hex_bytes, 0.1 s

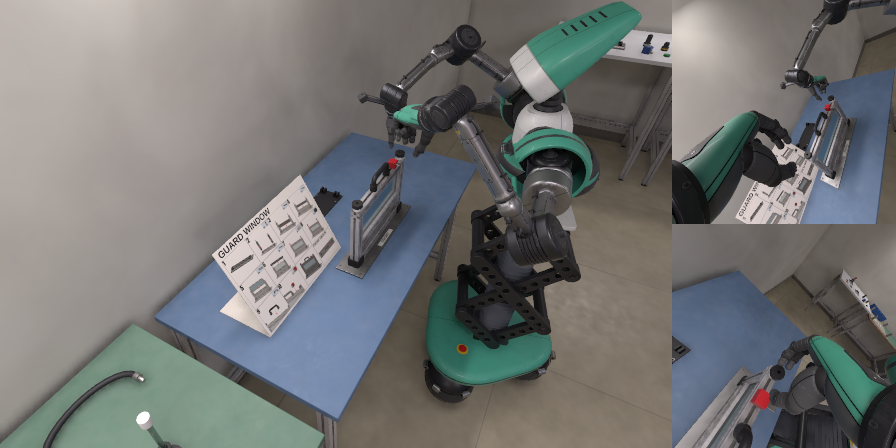R 187 709 1250, 0 100 -5, 38 5 92, 39, tips 15 20 124, 23 74 125, 6 75 125, -10 40 66, -21 39 59. L 169 487 838, -8 97 24, 29 25 -92, 28, tips 15 -26 125, 24 -69 126, 7 -68 125, -10 -41 65, -21 -39 59. Base. Camera 1791, -1 65 76, 100 1 0

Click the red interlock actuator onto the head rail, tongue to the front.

7F78CC72884B7E06979898008008008008008008007EE803800800800800800800800800800800800800B59800800800800800800800800800800800800800800800800800800
